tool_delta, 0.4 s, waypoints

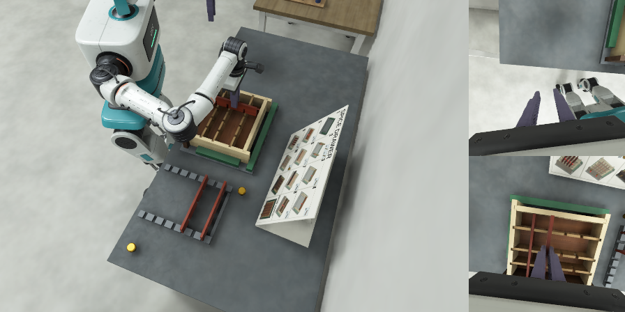R 4 885 757, 0 100 0, -36 0 -93, 7. L -100 825 1217, 0 100 0, -13 0 -99, 34. Base. Camera 1021, 0 86 51, 100 0 0

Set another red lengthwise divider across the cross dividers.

R501501504500500500493 L500500500 B500500500
